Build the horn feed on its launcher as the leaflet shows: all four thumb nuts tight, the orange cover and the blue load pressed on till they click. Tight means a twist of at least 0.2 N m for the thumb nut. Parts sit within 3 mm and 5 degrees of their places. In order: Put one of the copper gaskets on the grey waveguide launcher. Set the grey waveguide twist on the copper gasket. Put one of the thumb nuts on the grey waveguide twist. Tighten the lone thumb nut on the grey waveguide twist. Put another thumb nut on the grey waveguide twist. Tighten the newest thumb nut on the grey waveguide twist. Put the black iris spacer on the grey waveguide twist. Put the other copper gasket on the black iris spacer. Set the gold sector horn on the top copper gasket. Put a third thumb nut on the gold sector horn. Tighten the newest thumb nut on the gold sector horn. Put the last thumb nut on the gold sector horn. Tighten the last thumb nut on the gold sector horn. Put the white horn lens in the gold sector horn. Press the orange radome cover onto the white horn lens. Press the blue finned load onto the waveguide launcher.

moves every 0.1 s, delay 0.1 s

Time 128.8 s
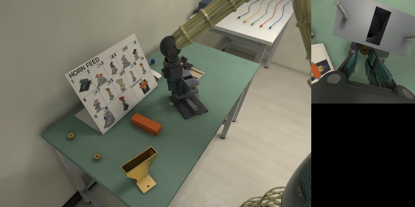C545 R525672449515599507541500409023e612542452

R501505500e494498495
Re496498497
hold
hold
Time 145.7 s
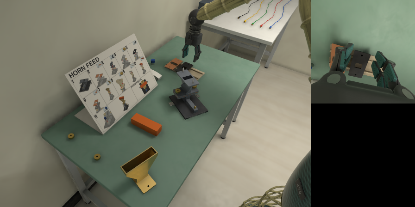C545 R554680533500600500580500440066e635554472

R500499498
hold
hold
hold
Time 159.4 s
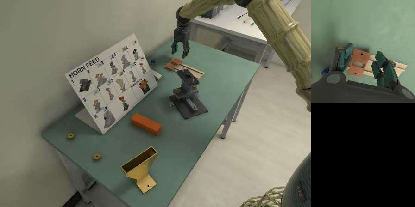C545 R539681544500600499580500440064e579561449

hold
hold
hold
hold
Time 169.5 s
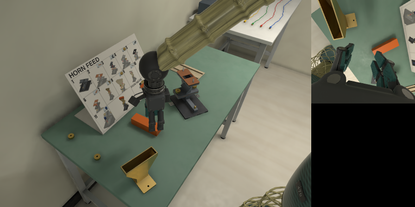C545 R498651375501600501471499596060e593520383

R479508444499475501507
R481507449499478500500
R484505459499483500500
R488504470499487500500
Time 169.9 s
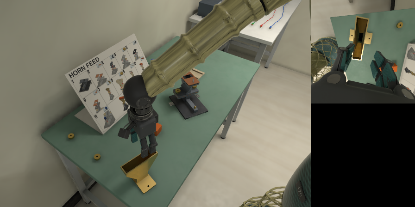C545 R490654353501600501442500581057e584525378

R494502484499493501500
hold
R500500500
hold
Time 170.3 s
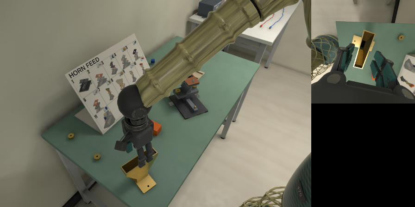C545 R488654349500600501437500578057e582527377

hold
hold
hold
R500499501
hold
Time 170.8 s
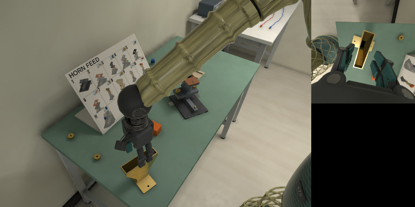C545 R488654349500600500437500578057e582527378

hold
hold
R500506499
R500513499
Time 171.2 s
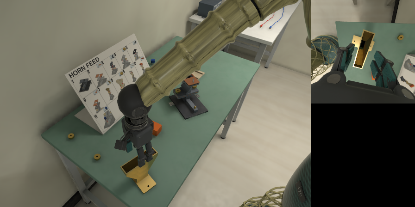C545 R488655349500600500437500578057e582527378

R500517499
R501517500
R501513500
R501508500
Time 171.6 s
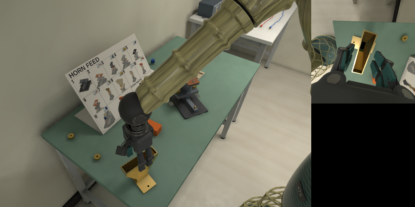C545 R488662349500600500437500578057e579529377

R500504500
hold
hold
R500499500500499500467
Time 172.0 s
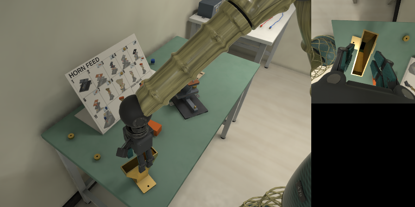C545 R488663349500600500437500578057e578529377

hold
R500500500500500500500
hold
hold
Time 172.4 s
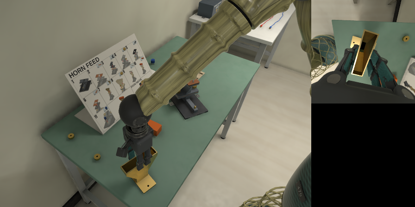C545 R488663349500600500437500577035e578529377

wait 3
R500501499
hold
hold
R505490508500501500500
R510478518
R517469532500502500500
R522468542500504500500
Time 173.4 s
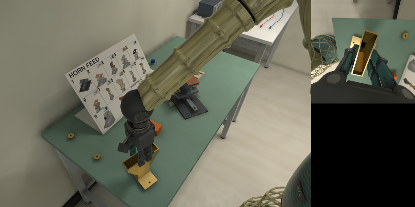C545 R491657354500600500437500578035e585525382

R524471546500504500500
R525472548500504500500
R525473549500504500500
R525473549501504499500
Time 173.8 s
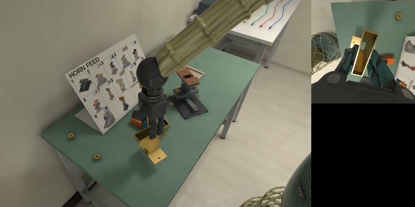C545 R501645375500600500442500582035e602518395

R525474549501504499500
R525474548500504500500
R525473549500504500500
R524475547501504500500
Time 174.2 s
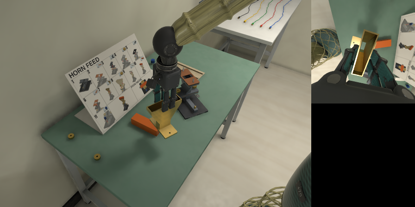C545 R512634396500600500447500585035e618515406

R518481535501503499500
R511488521
R507491515500501500500e511500509
R508491514500501500500e513502516
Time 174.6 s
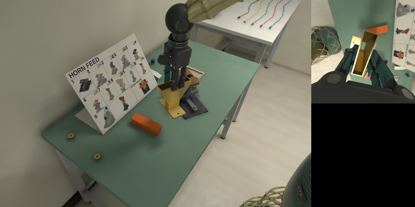C545 R519627409500600500450500587035e627514411

R509491515500501500500e516511540
R508492515500501500500e517524563
R508491518500502500500e519533574
R510489520500502500500e520539574
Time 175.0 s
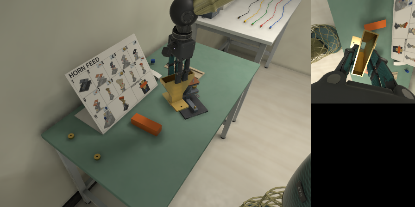C545 R522624416500600500452500588035e634522434

R512487521500502500500e519541568
R512487523e518541559
R512487525499502500500e517543553
R515487529499503500500e518549553
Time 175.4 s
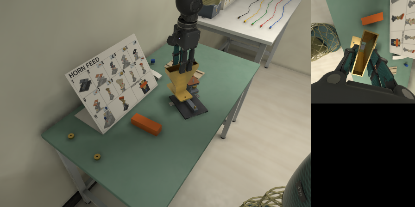C545 R527618426500600501454499589035e642540460

R518487533500503500500e518552550
R516493530e515544539
R511501522500501499500e510533526
R506503510500501499500e504518513
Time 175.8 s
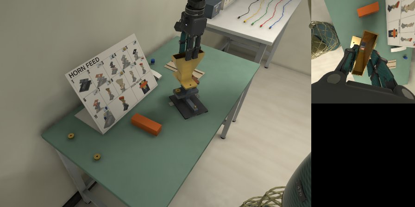C545 R534615440500600500458500591035e649559478

R502501502
hold
hold
hold
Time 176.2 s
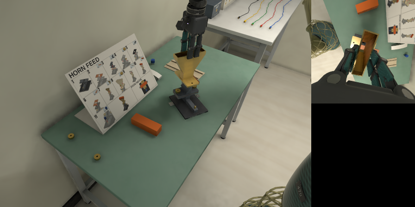C545 R535616441500600500459500591035e649561479

hold
hold
R500498498
R500497498
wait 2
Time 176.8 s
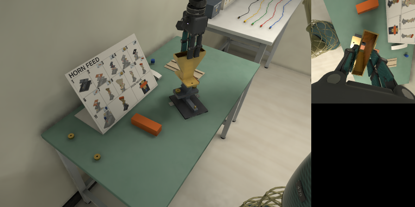C545 R535616441501600500458500591035e649560479

hold
R504499509e504512509
R507500520e508525517
R510501531e511534521
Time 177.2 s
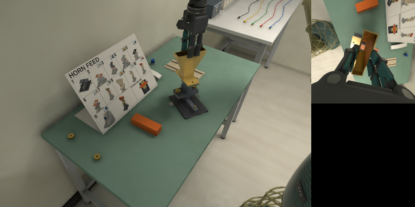C545 R536615445500600500458500591035e650566482

R511503533500500500500e510537521
R507504522e507530517
R503505510e502519510
hold
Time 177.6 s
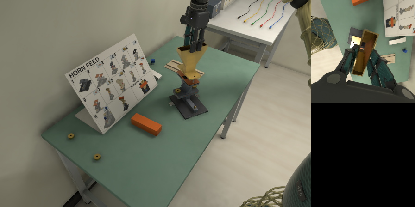C545 R539618456500600500458500591035e653578489

hold
hold
hold
R500499500
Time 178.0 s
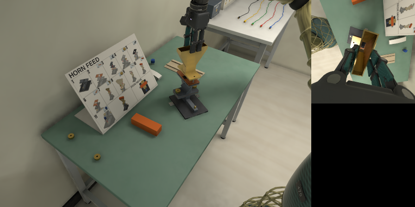C545 R539618456500600500458500591035e653579489

hold
R501500499
R500502499e499506503
R500504499e499509504
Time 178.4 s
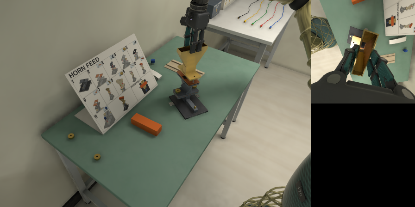C545 R539619456500600500458500591035e653580490

R500505499e499509504
R500505499e499508504
R500505499e500507504
R500504499e499507503
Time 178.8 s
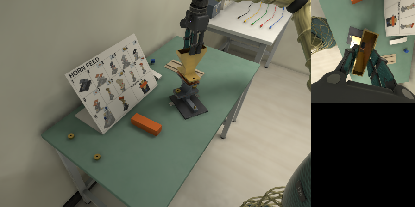C545 R539621456500600500459500591035e652583492

R500504499e499507503
R501504499e499507503
R501505499e500507503
R500505499e499507503
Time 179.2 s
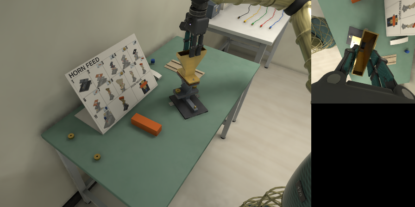C545 R539624456500600500459500591035e652587493

R500502499
R500501499
hold
hold
R500501499500500500514
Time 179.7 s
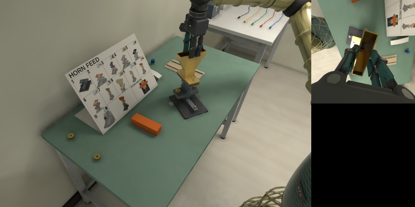C545 R539624456500600500459500591035e651588493

R500500499500500500509e499507503
hold
hold
hold
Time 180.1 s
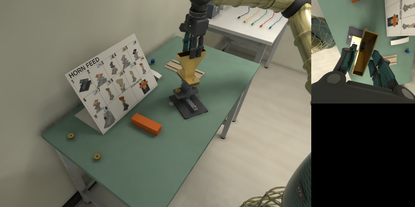C545 R539625456500600500459500591044e651589494

hold
hold
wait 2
R497485498e494500500
R491471495500499500500e486491496
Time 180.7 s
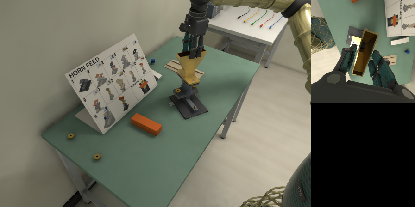C545 R539624456500600500459500591044e650589494

R475471486500498501500e477475489
R459479478500497502500
R450494473499497502500
R447507473499497502500
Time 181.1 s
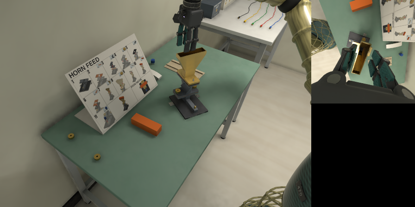C545 R526613449498600500456500590044e637576487

R447515474499496503500e454482481
R447517474499496503503e455488482
R448518473499496503500e455491481
R449518472498497503500e456493480
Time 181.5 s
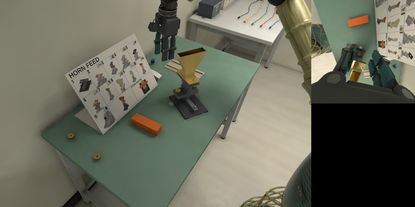C545 R504620438496600498451500587044e616569478

R452522470498497503500e457497481
R455525468499497503503e458500481
R459529466499496503503
R463532463499496503495
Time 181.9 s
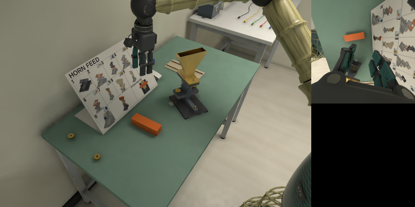C545 R483629425494600496446500584047e597568469

R468536462499497503500
R472538461499498503497e467510484
R474539461499497503500e468513485
R475539461498497503500e468513483
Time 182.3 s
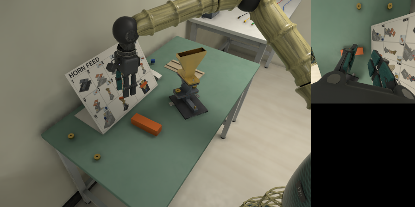C545 R470645408492599494443500582041e581572460

R476539460498497503500e466513480
R476539460499497502500e467514479
R475540461499497502500e466516477
R475540461499498502500e467517476
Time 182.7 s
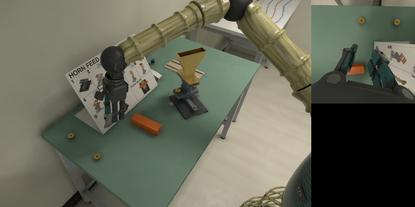C545 R459662391490599492439500579041e566578450

R477537463499498502500e470517476
R479533466499497502500e474517478
R483527473499498502500
R488520481499499502500
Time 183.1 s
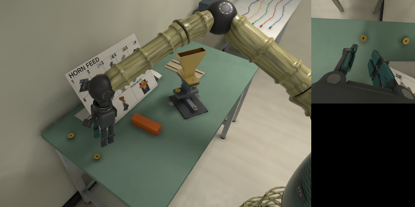C545 R450677376488599490436500577041e554585440

R494510490
hold
hold
hold
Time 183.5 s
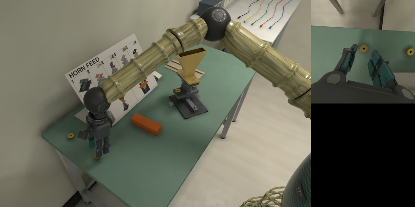C545 R447681372487599489435500576041e552586438

hold
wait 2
R500500501
hold
hold
